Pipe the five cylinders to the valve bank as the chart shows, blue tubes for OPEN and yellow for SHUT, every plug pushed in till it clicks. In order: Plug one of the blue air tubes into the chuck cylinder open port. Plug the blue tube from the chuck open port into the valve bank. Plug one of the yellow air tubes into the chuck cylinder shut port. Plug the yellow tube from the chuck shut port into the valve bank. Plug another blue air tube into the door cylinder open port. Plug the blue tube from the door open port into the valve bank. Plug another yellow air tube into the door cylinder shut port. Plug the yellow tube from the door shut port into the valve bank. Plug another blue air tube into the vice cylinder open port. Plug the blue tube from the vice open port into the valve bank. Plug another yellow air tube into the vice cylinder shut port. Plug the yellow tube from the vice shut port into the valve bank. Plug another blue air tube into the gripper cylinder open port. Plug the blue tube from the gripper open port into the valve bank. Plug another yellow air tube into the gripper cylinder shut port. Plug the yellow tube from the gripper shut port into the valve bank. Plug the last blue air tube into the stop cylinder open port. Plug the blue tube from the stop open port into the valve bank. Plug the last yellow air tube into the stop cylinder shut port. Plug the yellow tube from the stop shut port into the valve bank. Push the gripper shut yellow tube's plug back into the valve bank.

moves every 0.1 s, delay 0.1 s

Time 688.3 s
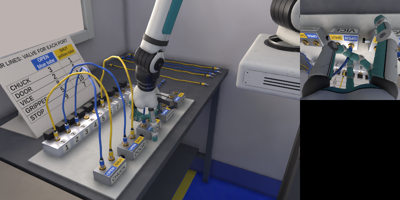C528 R492623449491597524401494487000t500492632i589471645m505502628r494508631l411471645e539470440

hold
R501503501
R501500501
R501498501
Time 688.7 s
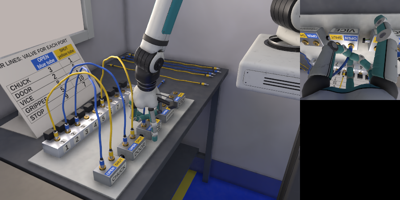C528 R491623449491597524401494487000t500492632i589471645m505502628r494508631l411471645e540470440

R501497501
R501498501
hold
R501499501
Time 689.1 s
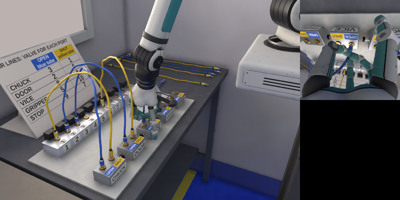C528 R491621449492597524401495487000t500492633i589471645m505502629r494508632l411471645e541469440

hold
hold
hold
Rt500509490i506498497m496499496r506492492l494498497
R501499501t500496496i516495491m503508501r499502498l485495491
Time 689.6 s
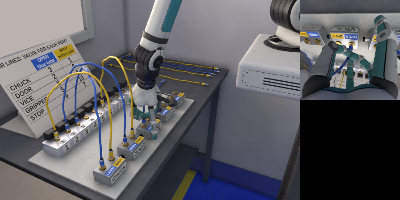C528 R491621450492597524401495487000t500492633i589471645m505502629r494508632l411471645e541469440

Rt500487500i518494489m506513503r493509501l484495490
Rt500486501i515495490m507514504r493510502l487496491
R501498500t500489502i511497491m506510503r494508502l490496492
Rt500496501r497503501l492497494
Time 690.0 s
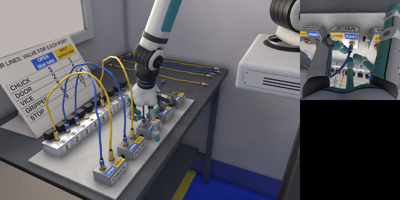C528 R491621450491597524401495487023t500479632i608465634m510514631r489516632l394466635e541469440

Rr499501500
Rt500501500
R501498500l499500499
R502495501499500500500
R503490504496500500500
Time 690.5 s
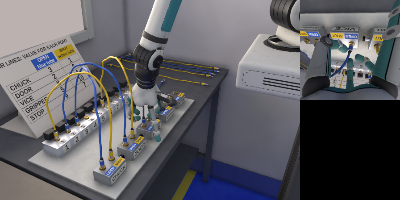C528 R491621450491597524401495487028t500478633i613464629m513518632r487518633l388463630e541468440

R504487508492500499500
R505487512489500499500
R506488514488500500500
R506488515487499500500
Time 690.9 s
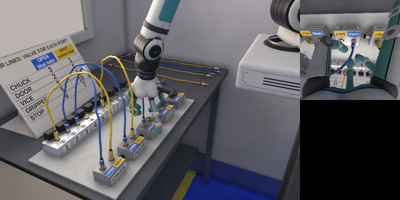C528 R492616452493599514401494488028t500478633i613464629m513518632r487518632l387463629e545464446

R506487515487499500500
R510481522487500500500
R517474532487501500500
R521471540492505500500
